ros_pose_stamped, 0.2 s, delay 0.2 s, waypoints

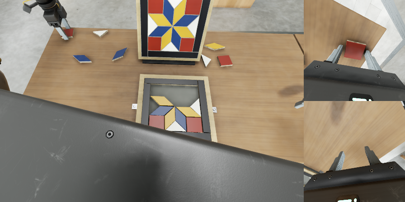R 380 -450 88, 0 1 -100, -39 -92 0, 62. L 587 580 17, 0 1 -100, 93 37 1, 68. Base. Head 14 66. Camera 108 14 506, 39 10 -91, 24 -97 0
right_pose: {position: {x: 0.3798, y: -0.4501, z: 0.0885}, orientation: {x: -0.980, y: 0.199, z: 0.002, w: 0.003}}
right_gripper: {position: 0.0620}
left_pose: {position: {x: 0.5865, y: 0.5798, z: 0.0171}, orientation: {x: -0.562, y: -0.827, z: -0.004, w: 0.001}}
left_gripper: {position: 0.0682}
base: {forward: 0.0000, left: 0.0000, turn_left: 0.000}
head: {pan: 0.246, tilt: 1.153}

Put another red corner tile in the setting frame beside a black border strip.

right_pose: {position: {x: 0.3799, y: -0.4501, z: 0.0885}, orientation: {x: -0.979, y: 0.202, z: 0.002, w: 0.003}}
left_pose: {position: {x: 0.5865, y: 0.5798, z: 0.0175}, orientation: {x: -0.566, y: -0.825, z: 0.002, w: 0.000}}
left_gripper: {position: 0.0632}
